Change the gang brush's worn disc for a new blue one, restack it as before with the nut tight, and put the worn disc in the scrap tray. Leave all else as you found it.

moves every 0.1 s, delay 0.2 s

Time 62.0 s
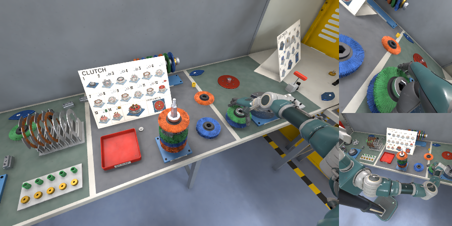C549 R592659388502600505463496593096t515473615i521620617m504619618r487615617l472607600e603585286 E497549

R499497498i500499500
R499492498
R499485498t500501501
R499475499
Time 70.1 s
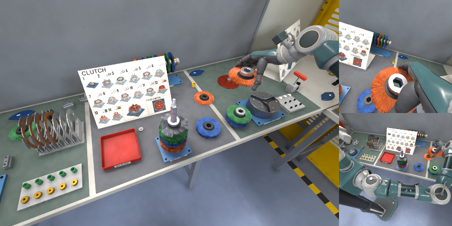C549 R577596380463592492479500598096t515481619i521616619m504612623r487609620l472604602e614563280 E497549

R524558510
R516561506501501500500
R509562502
R504557500t499508503i498487505r501495502
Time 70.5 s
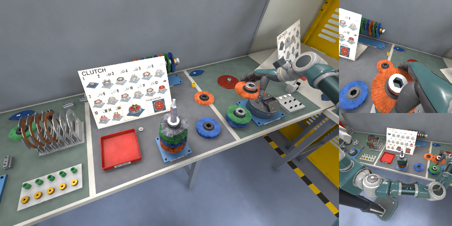C549 R591624386463592493481500598096t514481618i521616619m504611623r487609621l472604602e608574284 E497549

R500549499500501499500e484520510
R498535499e487514508
R498522498501501500500e490511507
R499510498t498509502r501494502
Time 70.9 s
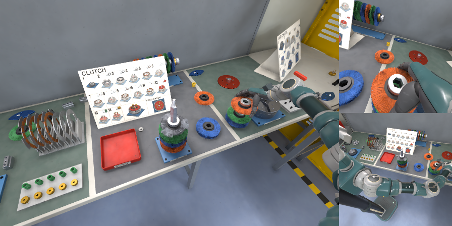C549 R592645387463593493482501598096t515480619i521616619m504611623r487609621l472604602e603583287 E497549

R499502498
R499499498500500499500
hold
hold
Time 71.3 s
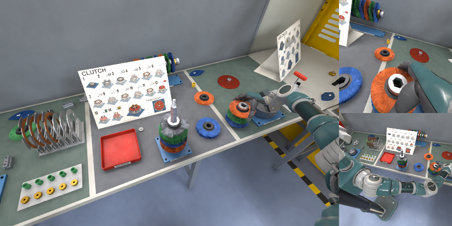C549 R592649387463593494483500598096t515480619i521616619m504611623r487608621l472604602e601584288 E497549

R498503499
R497508499
R497509499
R498506499
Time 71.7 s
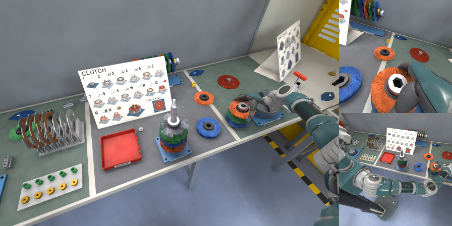C549 R592651387463593494483500598096t515480619i521616619m504611623r487608621l472604602e600585289 E497549

R499502498
hold
hold
Rt496508502r501493502
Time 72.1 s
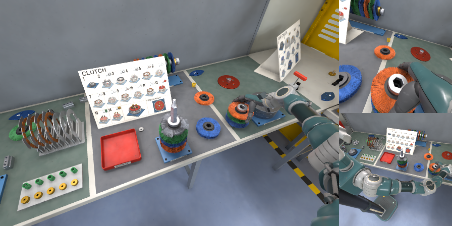C549 R592652387463593494483500599096t516480619i521616619m504611623r487608621l472604602e599586289 E497549

hold
Rt498506502i499490504m501496501r501495501l500499501
R498500498t499502500i500497501m500499500r500499501l500500501
Rt500500499i500501500m500501500r500501500l500501499
R498499498t500499499i500501499m500501499r500501499l500502498
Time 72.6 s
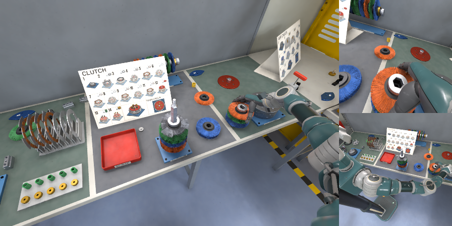C549 R592653387463593494483499599096t516480619i521616619m504611623r487608621l472604602e599586289 E497549

R498498498t499499500i500501499m500502499r500501499
Rt498498499i499502498m500502498r500502499l500504497
Rt499495497i499505496m500507495r501505497l500510493
Rt499491493i500506494m500510492r501510493l499517486
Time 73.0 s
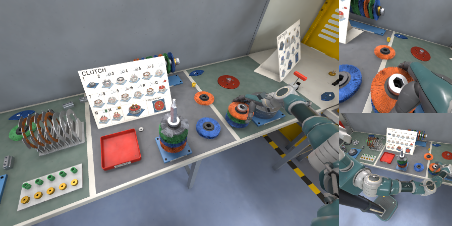C549 R592653387463593494483500598096t516477617i522619617m504614621r487611620l472604602e599586289 E497549

Rt499493495i500504496m500508494l499513489
Rt500498498i500501499r500508494
R499497498r500505496l500501499
R499492498
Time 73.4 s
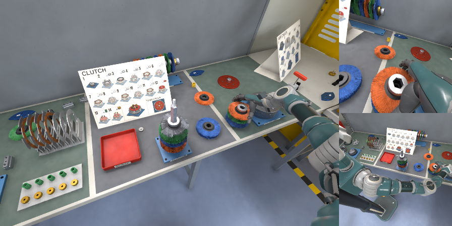C549 R592653387463593494483500598096t515469612i521624612m504623614r488621613l471620590e599586289 E497549

R499485498
R499473498
R499462498
R498449498
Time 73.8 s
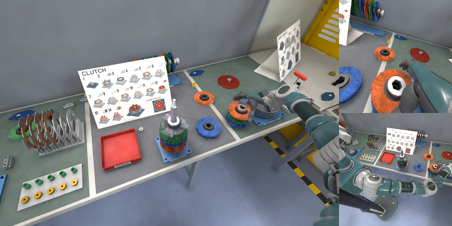C549 R592646387463593494483500598096t515470612i521623613m504624614r488624610l471620590e602583288 E497549

R495439497500499500500e514473495
R490434495
R484434492500499500500
R476437489
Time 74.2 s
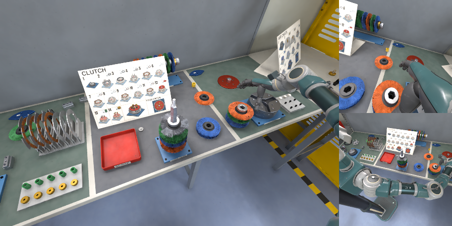C549 R590621386463593494482500598096t515470612i521623613m504624614r488624610l471620590e609572284 E497549

R468441485500498500500
R459448481
R452456478500498500500e505485495
R446467476e503486498
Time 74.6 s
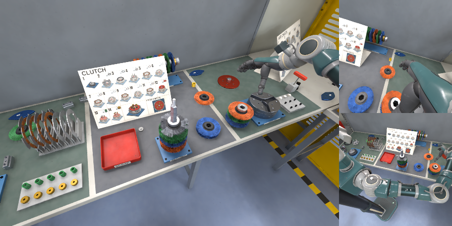C549 R577596380463593493480499598096t515470612i521623613m504624614r488624610l471620590e613564280 E497549

R441476474499498500500
R438484472500498500500
R437490471500498500500
R437495471500498500500
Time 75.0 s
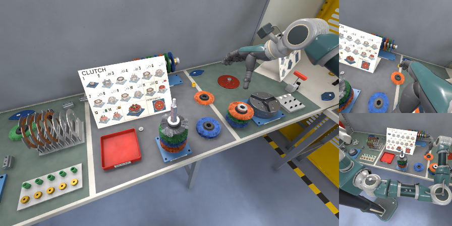C549 R552585369464593492477500597096t515470612i521623613m504624614r488624610l471620590e614560279 E497549

R437498471
R437499471500498501500e486498519
R437499472e485497521
R443501474500498500500
